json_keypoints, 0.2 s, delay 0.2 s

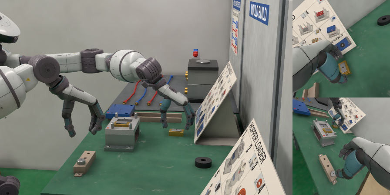R 552 -490 939, 1 1 -100, 94 33 2, 49, tips 21 23 153, 34 92 154, 9 92 155. L 926 -202 847, 1 0 -100, -95 31 -2, 71, tips 21 -13 154, 34 -104 155, 9 -104 154. Camera 597 -1798 1381, 12 96 -25, 99 -13 -1
{"right": {"points": [550.4, -491.2, 1059.2, 519.8, -501.3, 938.6, 584.6, -478.6, 939.8], "thumb": [21.4, 23.3, 153.3], "index": [33.8, 92.4, 154.1], "middle": [9.0, 92.2, 154.5]}, "left": {"points": [924.4, -201.9, 966.8, 883.0, -188.4, 846.1, 969.3, -216.6, 847.5], "thumb": [21.2, -12.6, 153.5], "index": [33.5, -103.6, 154.7], "middle": [9.4, -103.8, 154.4]}}

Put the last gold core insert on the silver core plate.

{"right": {"points": [541.0, -505.9, 1050.0, 508.5, -514.6, 929.8, 574.7, -496.3, 930.2], "thumb": [21.2, 23.4, 153.3], "index": [33.8, 92.2, 154.1], "middle": [9.0, 92.0, 154.5]}, "left": {"points": [924.7, -201.8, 966.7, 883.1, -188.2, 846.1, 969.6, -216.5, 847.4], "thumb": [21.3, -12.2, 153.5], "index": [33.5, -103.9, 154.7], "middle": [9.3, -104.5, 154.6]}}
